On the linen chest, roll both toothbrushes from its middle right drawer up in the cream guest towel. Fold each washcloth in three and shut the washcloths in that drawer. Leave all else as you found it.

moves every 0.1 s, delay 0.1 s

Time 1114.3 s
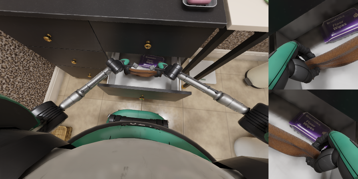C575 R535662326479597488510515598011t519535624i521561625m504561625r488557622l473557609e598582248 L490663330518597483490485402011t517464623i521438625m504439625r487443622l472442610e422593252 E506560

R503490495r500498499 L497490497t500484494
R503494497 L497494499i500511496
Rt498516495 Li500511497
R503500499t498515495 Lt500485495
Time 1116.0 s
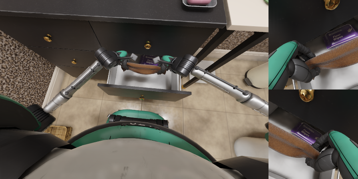C575 R534630319478597490511512599013t518532625i521560626m504559626r487554622l473555609e609573244 L490632323520597486490488401011t517465624i521438626m504439625r488444622l472443610e413590250 E506560

R500459500502500500500t497506499i500495499m500498499 L500459499501500500500t499488496i500509497
R499459500 L500459499502500499500t499487495i500510497
R499460500501500499500 L499460499t499486495
R500460500501500499500m500497499r500497500l500499500 L500460499501500500500
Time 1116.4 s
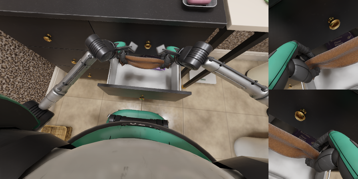C575 R534613318478597493511510599014t518531625i521560626m504560626r487554622l473555609e612569246 L490615323520597488490490401011t518464623i521438626m504439625r488444622l472443610e412589253 E506560

R500461500502500500500t497506499e504489509 L500461500501500500500t499485495i499511497
R499462501e503489511 L500462500502500500500
R498463501502500500500l500499500 L498463500502500500500t499486495
R493464503502500500500 L493463502502500500500
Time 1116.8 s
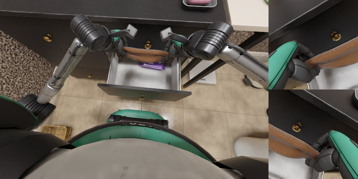C575 R534597318478597495511507599014t518531626i521560626m504559626r487553623l473554609e613565250 L489599323521597491490493401011t517464623i521438626m504439625r488444622l472443610e414588259 E506560

R488465505502499499500r501498499 L488465504502500500500t499487496i500510497
R482465508503499499500t498506498 L483466506503500500500t499488496
R479466509503500499500 L479467508i500509497m501505498
R478470509502500500500 L477469508502500500500t499489497i499509497
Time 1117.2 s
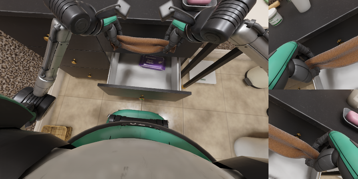C575 R530582320479598498511504599014t518531626i521559626m504559626r487552622l473553609e609565259 L485584325521598494490496401011t518464623i521438626m504439625r488444622l472443610e414586265 E506560

R479474508502500500500 L479474508502500499500
R483480506502500500500 L483480506502500500500
R488486505 L488486504e493493505
R494493503501500500500 L493492502501500500500i500509497
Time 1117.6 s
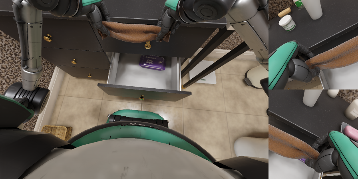C575 R521572323479598501511501599014t518530625i521559626m504559626r488552622l473553609e600564270 L477573328521598497490499400011t518464624i521438626m504439626r488444622l472443610e412582268 E506560

R498497501 Lt499490497
hold
Lt498491497m500505498
R500499499 L500499500i499508497
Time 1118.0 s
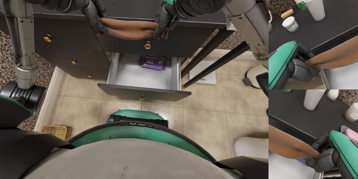C575 R520570324479598502511500599014t518530625i521559626m504559626r488552622l473553609e598564272 L475571329521598497490500400011t518464624i521438626m504439626r488444622l472443610e410581269 E506560

R500494499e497498498 L500494500501500500500e500495500
R499485499501500500500e492496494 L500484499e500485497
R499475499e487491490 L500475499t499489496i500509497e500476496
R500471498e485488489 L500471498501500500500i500510497e501472496
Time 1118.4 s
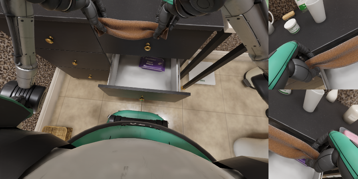C574 R520569326479598503511500599014t518530625i521559626m504559626r488552622l473553609e597567273 L475570330521598498490500400011t518464624i521437626m504439626r488444622l472443610e411583270 E506560

R500473499e486487490 L500473499t499488496m500506498e501473496
R500478500e488487490 L500478500e501475495
R500482501e489488489 L500482501e501477493
R500487500500499499500e489490487 L500487501499500500500e500478491
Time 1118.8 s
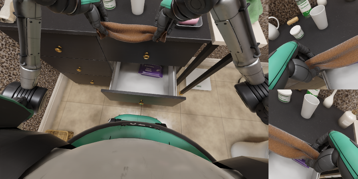C571 R521570331479598503511500599014t518530625i521559626m504559626r488552622l473553609e592573274 L476571335521598499490501401011t518464623i521437626m504439626r488444622l472443610e412583274 E506560

R500493500e489495486 Le499483490
R499499500500500500500e492501491 Lt499489496
hold
Lt499489497
